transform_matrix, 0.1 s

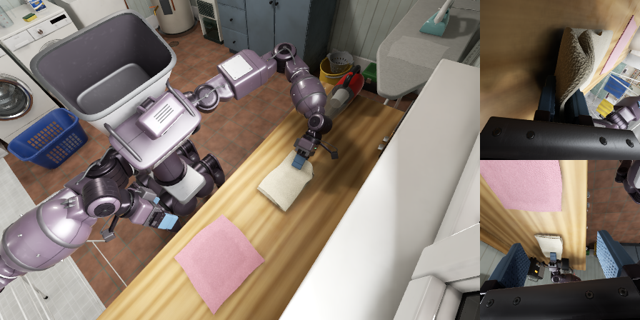R 500 -198 220, 21 37 -90, -98 4 -22, 92. L 669 267 37, 1 -74 -67, 1 -67 74, 15. Camera 879 -204 820, -43 37 -82, 76 64 -11
right matrix: 0.044 -0.976 0.214 0.500 -0.928 0.039 0.370 -0.198 -0.369 -0.215 -0.904 0.220; gripper: 0.092
left matrix: 1.000 0.011 0.008 0.669 0.014 -0.670 -0.743 0.267 -0.003 0.743 -0.670 0.037; gripper: 0.015

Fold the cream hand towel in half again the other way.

right matrix: 0.044 -0.976 0.215 0.500 -0.928 0.039 0.370 -0.198 -0.369 -0.216 -0.904 0.220
left matrix: 1.000 0.011 0.009 0.670 0.014 -0.669 -0.743 0.267 -0.002 0.743 -0.669 0.037; gripper: 0.040
